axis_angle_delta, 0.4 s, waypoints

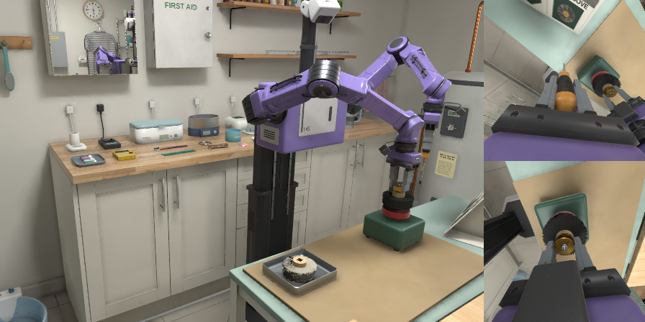R 453 72 213, 0 0 -100, 100 -3 0, 38. L 422 266 322, 0 0 -100, 48 -88 0, 30. Base. Camera 1137 -1088 657, -77 56 -29, 58 81 2

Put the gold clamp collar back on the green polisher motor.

right position: 0.0 0.0 -0.6; gripper: 2.7
left position: 0.0 0.0 0.0; gripper: 2.1
base: 0.0 0.0 0.0
